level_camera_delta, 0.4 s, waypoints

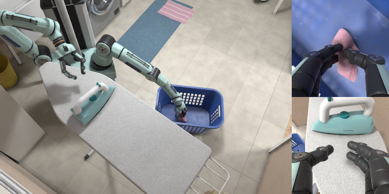R -372 1054 785, 47 64 -61, -79 1 -61, 33, tips 0 -28 176, 15 26 178, -15 27 178. L 353 1983 995, 29 95 -10, -76 16 -63, 2, tips 0 18 175, 15 -3 178, -15 -12 178. Camera 2030, 0 86 52, 100 -1 0

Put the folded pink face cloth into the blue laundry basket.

R500500500500500500501t500500500i500500500m500500500 L501497500497491501534t500523501i500472500m500480500
